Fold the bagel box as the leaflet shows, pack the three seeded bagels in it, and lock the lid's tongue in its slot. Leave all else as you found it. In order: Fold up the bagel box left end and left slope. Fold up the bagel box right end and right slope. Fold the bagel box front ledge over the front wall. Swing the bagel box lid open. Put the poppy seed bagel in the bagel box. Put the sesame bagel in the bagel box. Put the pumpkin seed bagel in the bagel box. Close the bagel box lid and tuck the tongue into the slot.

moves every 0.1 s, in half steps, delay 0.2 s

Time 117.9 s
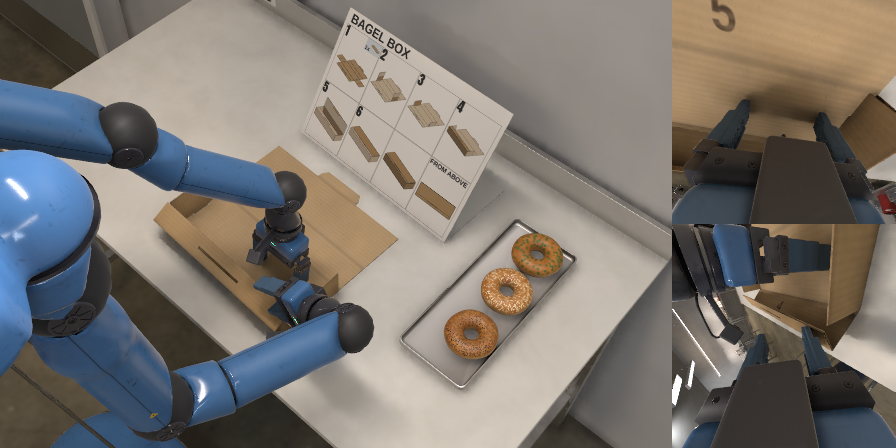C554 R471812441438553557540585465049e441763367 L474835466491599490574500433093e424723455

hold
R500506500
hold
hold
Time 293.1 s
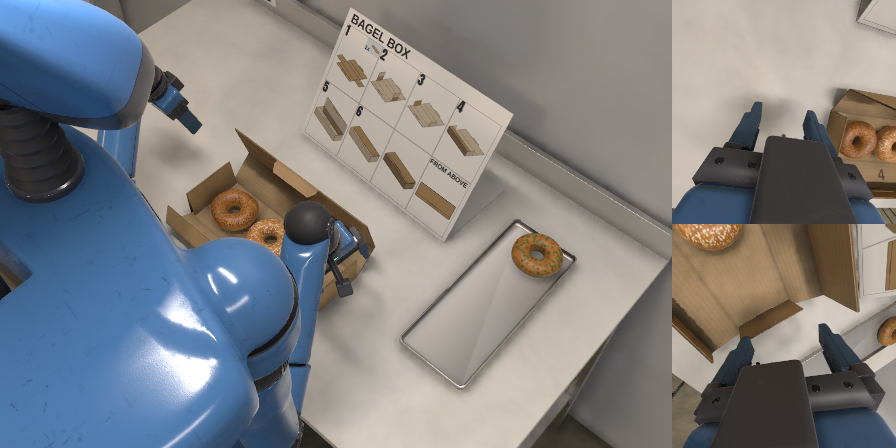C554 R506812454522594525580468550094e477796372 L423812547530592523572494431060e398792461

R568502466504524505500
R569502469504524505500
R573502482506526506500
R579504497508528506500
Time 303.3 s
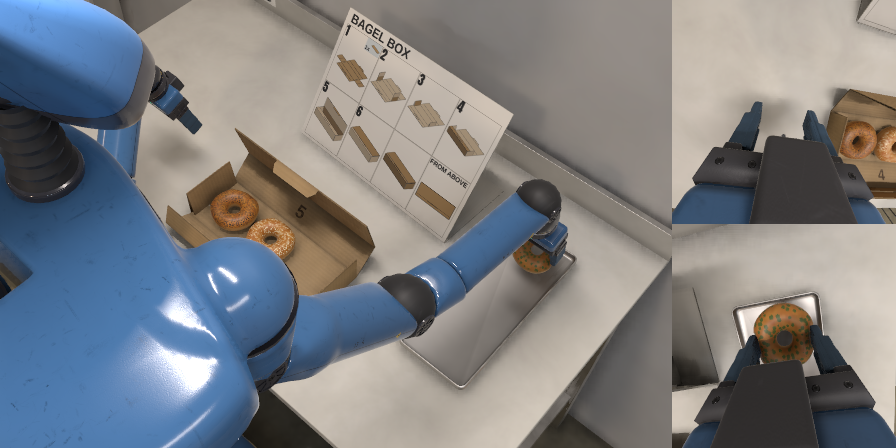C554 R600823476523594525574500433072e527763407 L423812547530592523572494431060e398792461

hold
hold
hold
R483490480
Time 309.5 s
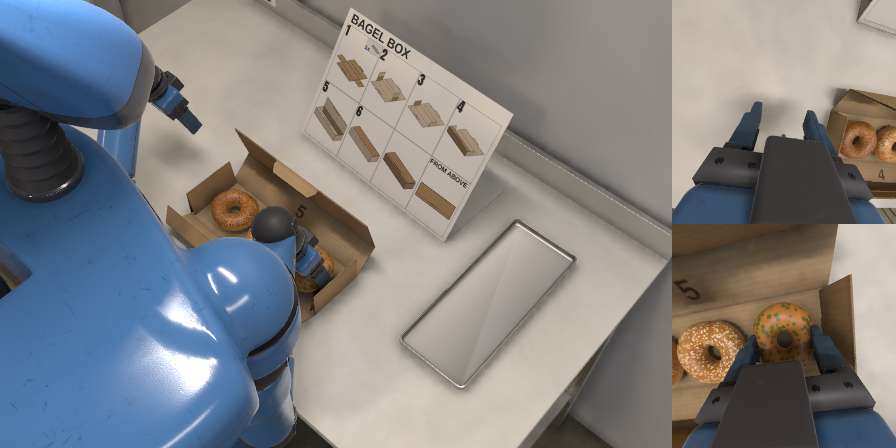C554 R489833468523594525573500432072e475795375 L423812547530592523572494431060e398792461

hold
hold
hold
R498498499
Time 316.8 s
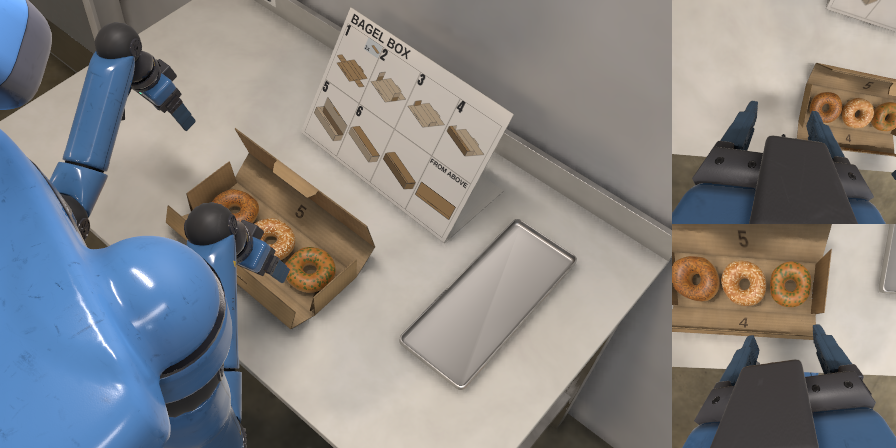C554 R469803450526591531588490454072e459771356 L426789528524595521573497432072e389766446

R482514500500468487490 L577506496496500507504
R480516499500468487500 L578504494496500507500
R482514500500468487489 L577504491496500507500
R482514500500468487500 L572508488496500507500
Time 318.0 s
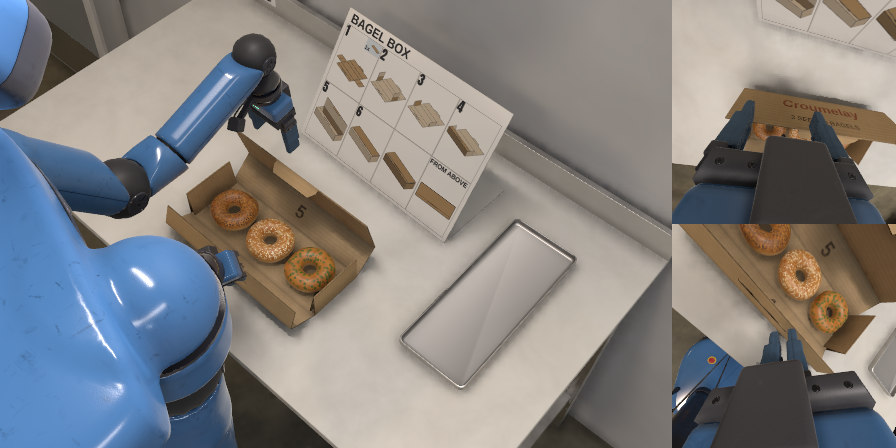C554 R455814452523583550589461525013e460772345 L474796521510599511574500432080e415755456

R478520507500468487493 L551540473495502504500
R477520506500468487500 L547546471495502504500
R478520507499470488500 L542546472496500503500
R483522507500476491500 L527554476496500503500
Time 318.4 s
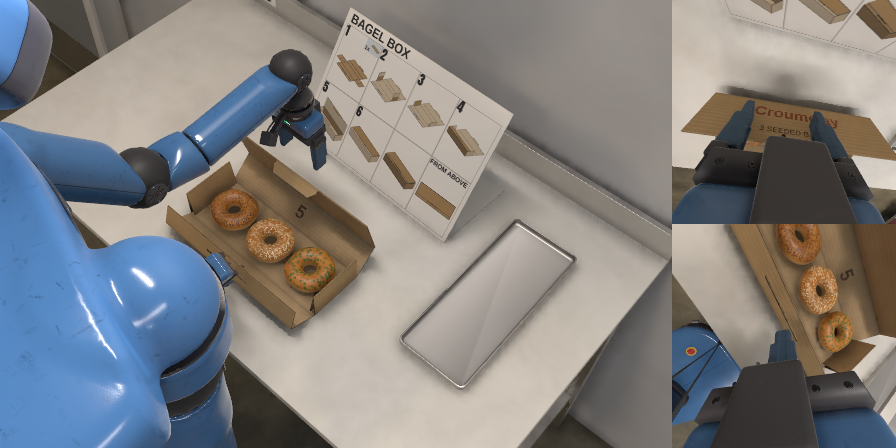C554 R451819454519581556575452545000e460772344 L487803515506600507573500432080e424749457

R486526509502480492500 L511562479496500503500
R489530508501482494500 L500560487
R490530510499484493500 L497548494
R497536519500490496500 L497526496
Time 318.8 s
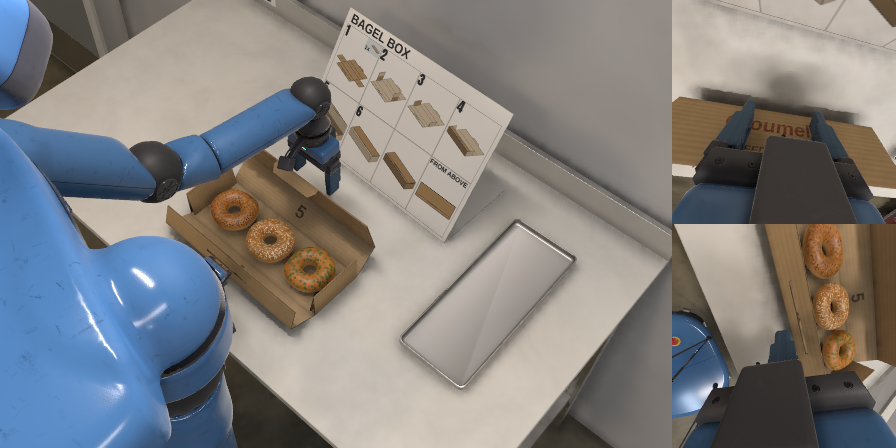C554 R447825456514579559562446558000e460772344 L492816510503600504573500432080e429745457

R502542526
R504528518 L498500499
hold
hold
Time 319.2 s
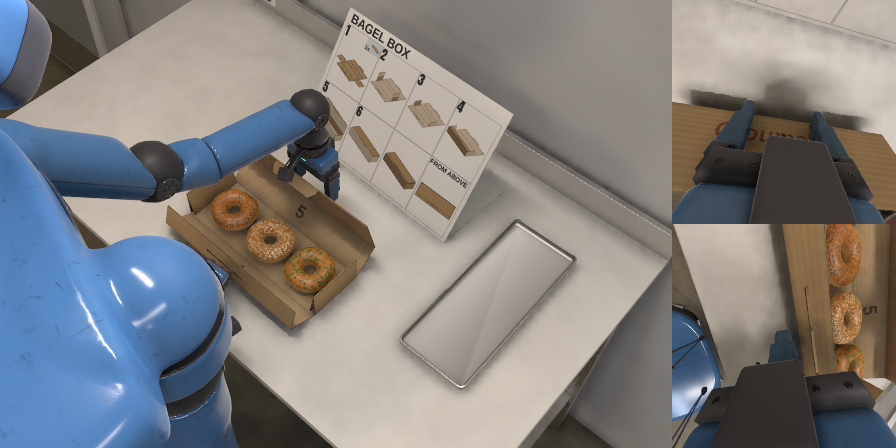C554 R447833460513579560556445561000e459772348 L491821509504600504573500432080e429745457

hold
hold
hold
hold
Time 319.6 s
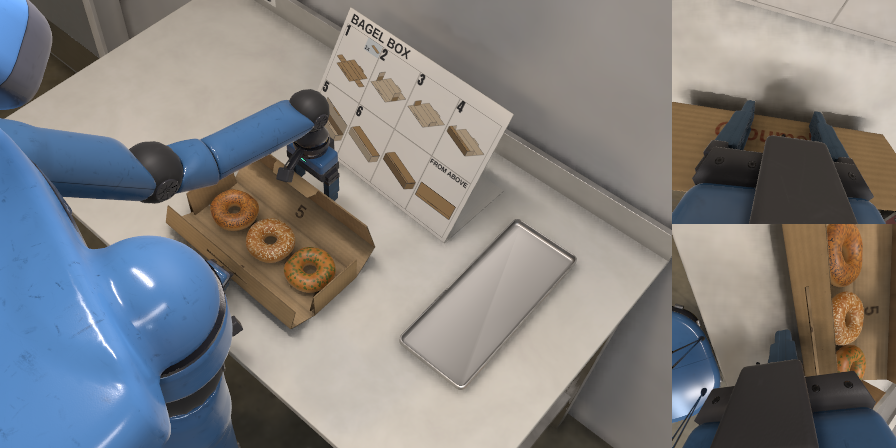C554 R447833460513579560557445561000e459772349 L491821509504600504573500432080e429746457

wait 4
R503496504 L497500494
R507494508 L494500490
R507490508 L492498489
R504488505501500498500 L493494492
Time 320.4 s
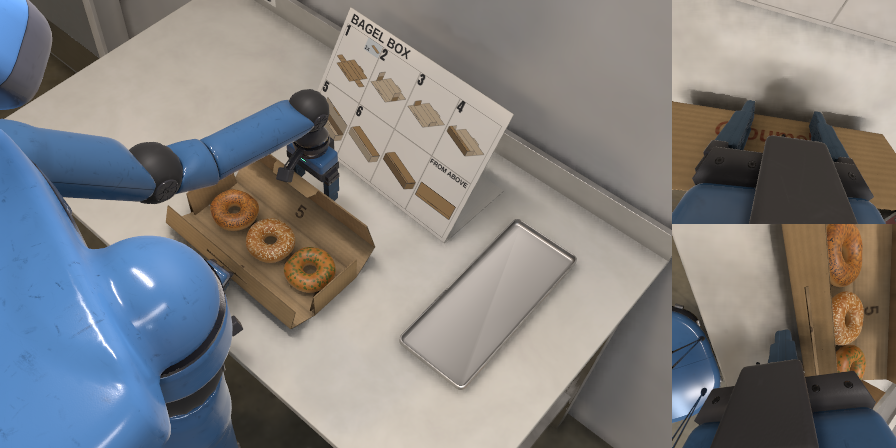C554 R447833460513579560557445561000e459772349 L491821509504600504573500432080e429746456

R505488503502500496500 L493494492
R505490503 L491494491
R506490506503500499500 L490494490
R507488508504500497500 L491494491
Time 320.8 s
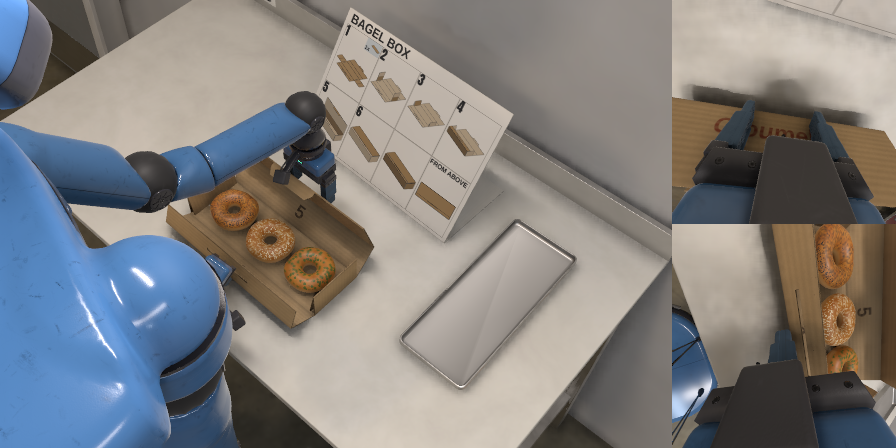C554 R448831462513579560556444561000e459772350 L490820507504600504573500432080e427749454

R505490507 L491496491
R505490507503500499500 L491496491
R507490508504500497500 L491496491
R507490508 L491496491
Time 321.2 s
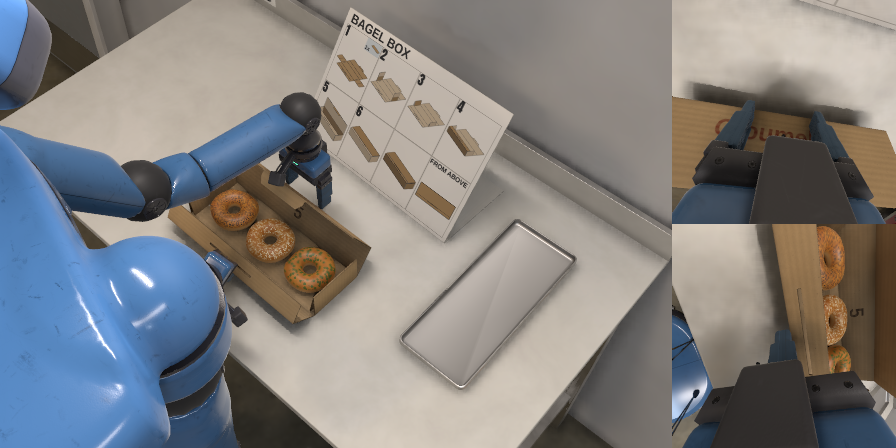C554 R450828463515578561555442560000e459772350 L488819505504600504573500432080e424752452

R507490508501500498500 L491498491
R507490508504500497500 L493498492
R505492507 L493498492
R505492507503500499500 L492500494
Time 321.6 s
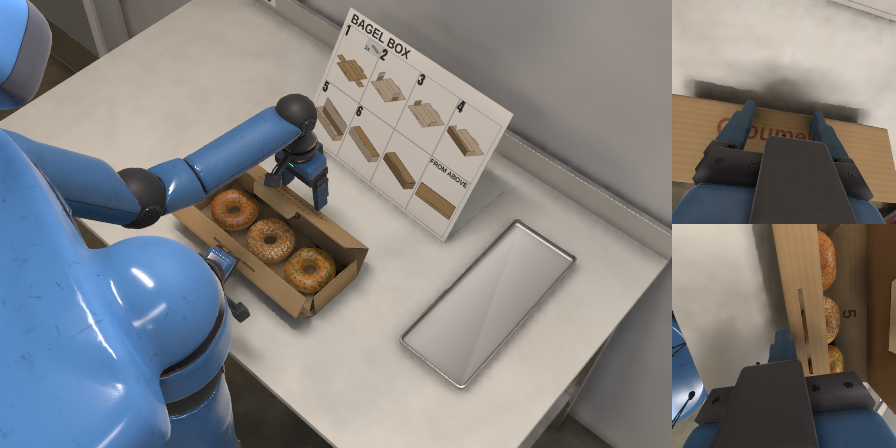C554 R451826465515576563554440559000e459772350 L486818503504600504573500432080e422754450

R507492508504500497500 L494500494
R507494508 L494500494
hold
hold
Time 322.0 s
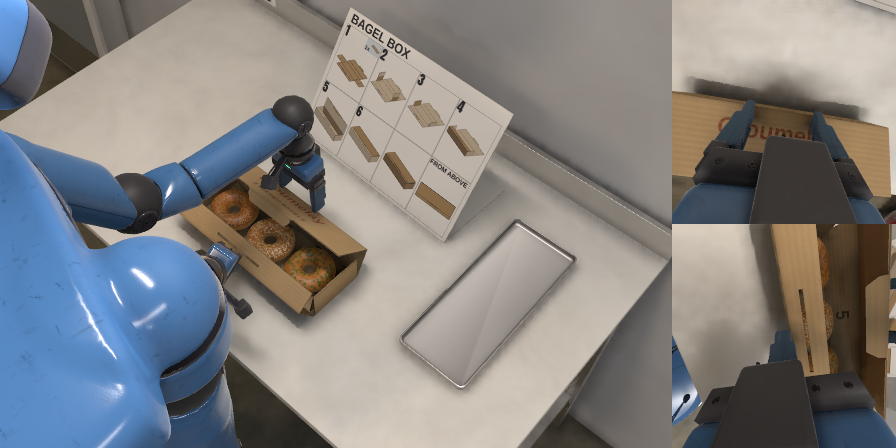C554 R452825466517575564553438558000e459772351 L485817501504600504573500432080e421755449

hold
hold
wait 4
R503498504501500498500 L498500499
R504496505 L496500498
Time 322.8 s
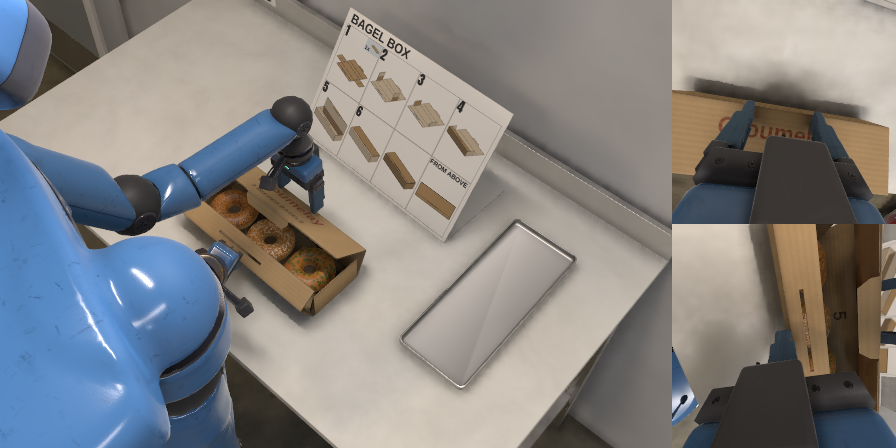C554 R453824467517574565553438557000e459772351 L484817501504600504573500432080e420756448

R505494507501500498500 L496500495
R507494508504500497500
R507494508504500497500 L497500496
R505496507 L496502498
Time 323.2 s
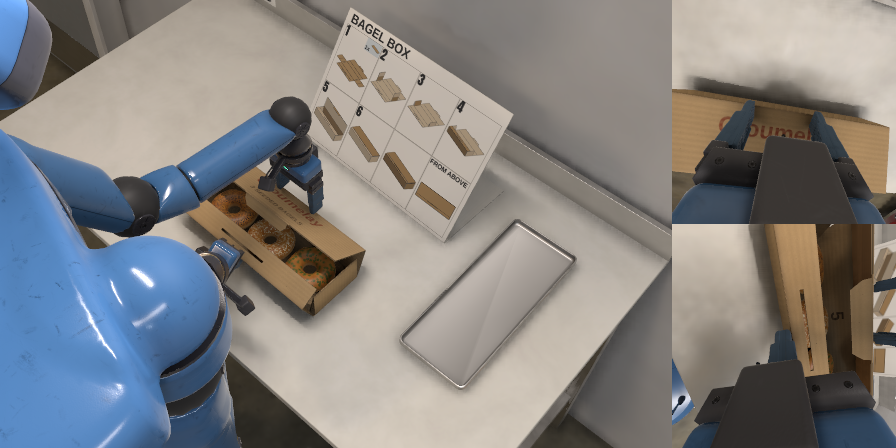C554 R454824468518574565553437557000e459772351 L484817500504600504573500432080e420756448

R507496508502500496500 L496502498
R507496508504500497500 L496502498
R507496508 L496502498
R507496508501500498500 L496502498
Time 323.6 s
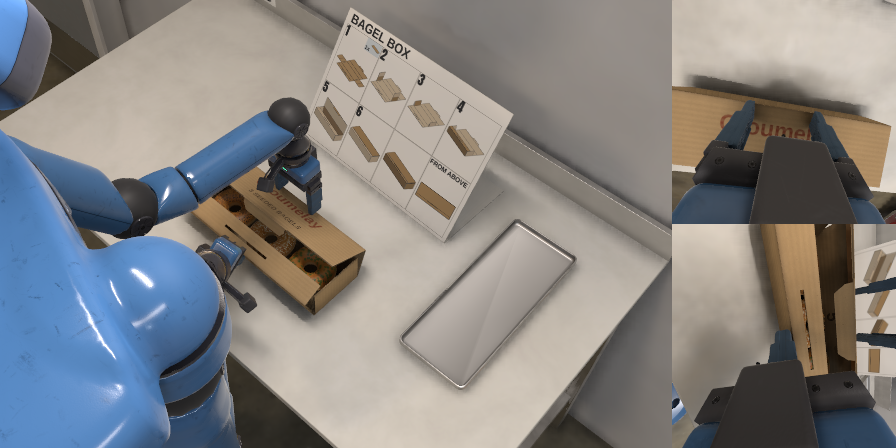C554 R455823469519572566552435556000e459772352 L483817500504600504573500432080e419757447

R507496508502500496500 L496502495
R507498508504500497500 L496502495
R507498508 L497502496
R507498508501500498500 L497502496
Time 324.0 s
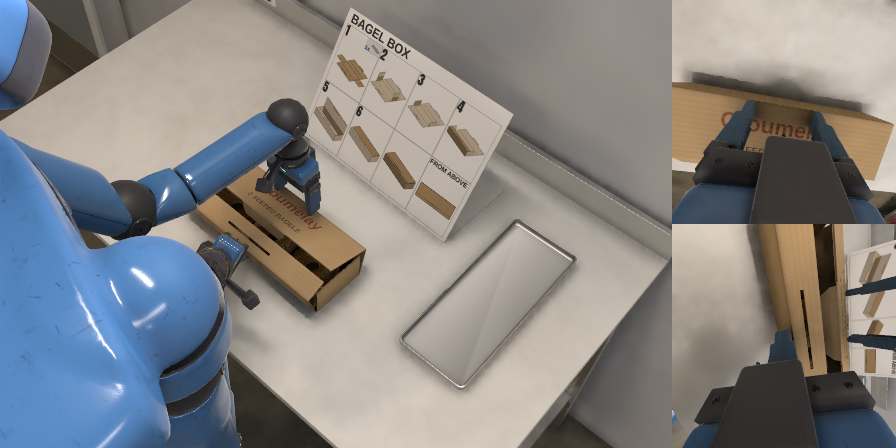C554 R456823471520571567551434555000e459772353 L482817499504600504573500432080e418757447

R504500505501500498500
hold
hold
hold
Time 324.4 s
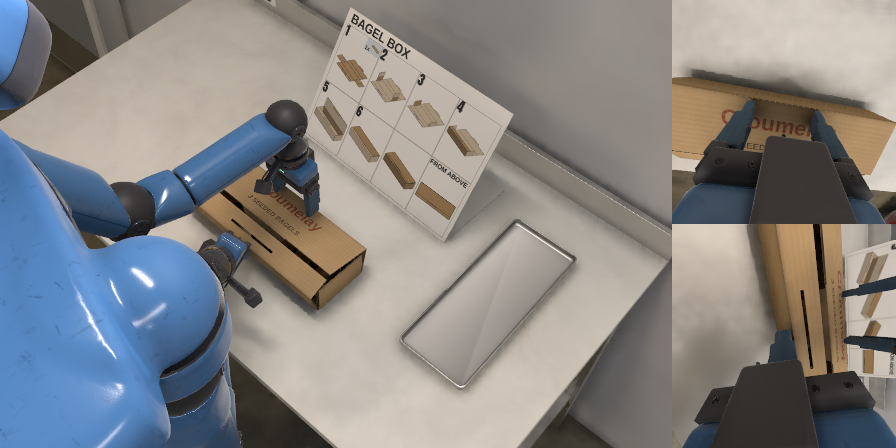C554 R457823472520571568550433554000e459772354 L482817499504600504573500432080e418758446

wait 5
R497500496
R491500491499500502500
R490500488496500503500
R490500488
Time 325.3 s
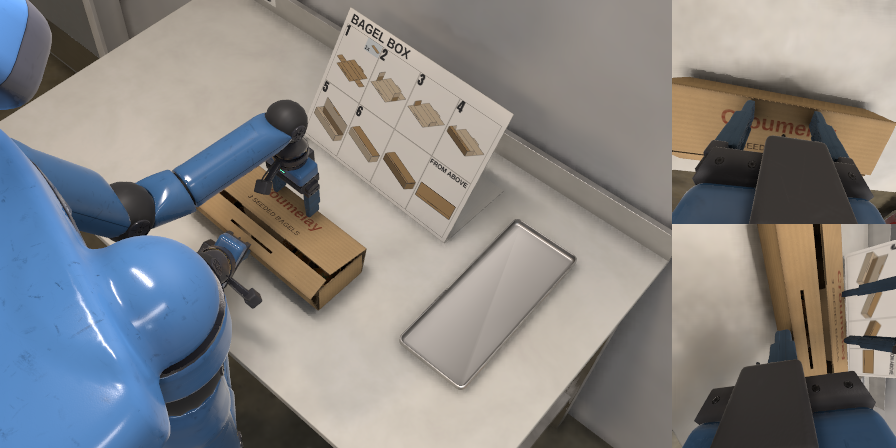C554 R457823472520570568550433554000e459772354 L482817499504600504573500432080e418758446

R490502488499500502500
R492504489498500504500
R491504491496500503500
R491504491496500503500
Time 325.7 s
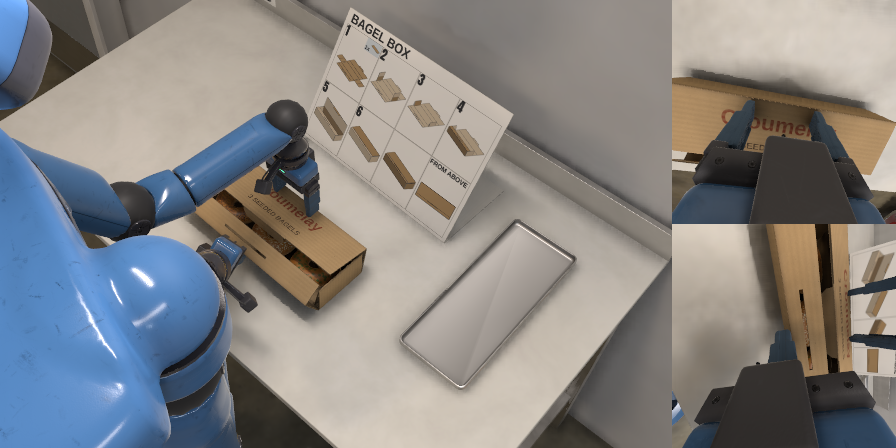C554 R455823469519572567552435556000e459772352 L482817499504600504573500432080e418758446

R491504491
R491506491496500503500
R491508491496500503500
R491508491498500504500
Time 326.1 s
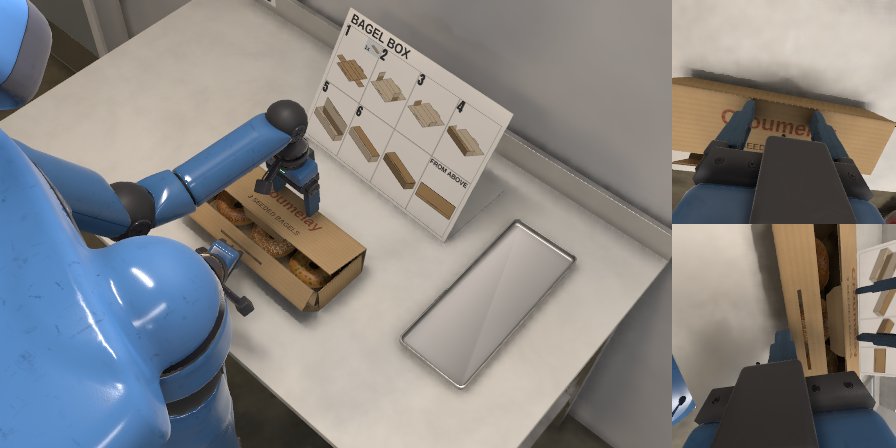C554 R453824467517574565553437557000e459772351 L482817499504600504573500432080e418758446

R490510488496500503500
R490510490496500503500
R491512491
R493514492496500503500
